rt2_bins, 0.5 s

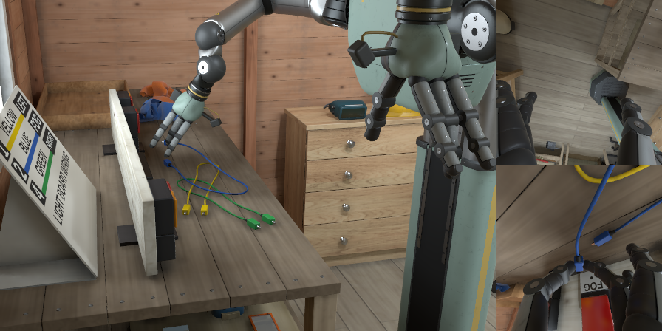R 451 -490 61, 39 -31 -87, 62 79 -1, 9, tips 0 -14 145, 23 77 145, 0 12 146, -23 77 145. L 435 468 325, 0 0 -100, 0 -100 0, 126, tips 0 76 145, 23 -101 130, 0 -74 147, -23 -101 130. Base. Camera 889 1013 541, -38 -86 -34, -92 40 1

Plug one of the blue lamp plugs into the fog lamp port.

0 138 114 127 128 128 190 255 128 128 128 128 128 128 128 128 128 128 128 128 128 128 128 128 128 128 0 128 128 128 128 128 128 128 128 128 128 128 128 128 128 128
